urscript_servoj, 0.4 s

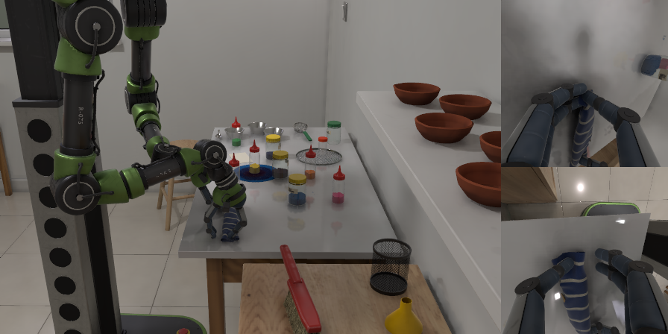R joints -32 -18 118 -13 -74 -152, 333 -78 23, -19 -2 -98, -98 -8 19, 31, tips 0 -25 145, 12 23 147, -12 23 147. L joints -65 -37 115 -78 -67 -83, 320 116 23, 56 4 -83, 83 7 56, 0, tips 0 6 143, 12 -5 145, -12 -7 145. Torso joints 618. Base. Camera 507 -1347 728, -7 93 -37, 100 7 -1
servoj([-0.5565, -0.3100, 2.0625, -0.2302, -1.2979, -2.6604]) # right
rq_move(192) # right
set_thumb([0.000, -0.025, 0.145]) # right
set_index([0.012, 0.023, 0.147]) # right
set_middle([-0.012, 0.023, 0.147]) # right
servoj([-1.1277, -0.6420, 2.0034, -1.3527, -1.1693, -1.4548]) # left
rq_move(255) # left
set_thumb([0.000, 0.006, 0.143]) # left
set_index([0.012, -0.005, 0.145]) # left
set_middle([-0.012, -0.007, 0.145]) # left
set_torso([0.618])
set_base([0.000, 0.000, 0.0000])

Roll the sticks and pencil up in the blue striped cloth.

servoj([-0.5559, -0.3094, 2.0608, -0.2295, -1.2979, -2.6607]) # right
rq_move(191) # right
set_thumb([0.000, -0.025, 0.146]) # right
set_middle([-0.012, 0.024, 0.147]) # right
servoj([-1.1358, -0.6412, 1.9956, -1.3542, -1.1758, -1.4454]) # left
set_thumb([0.000, 0.003, 0.142]) # left
set_index([0.012, -0.005, 0.144]) # left
set_middle([-0.012, -0.003, 0.144]) # left
set_base([0.000, 0.000, 0.0001])
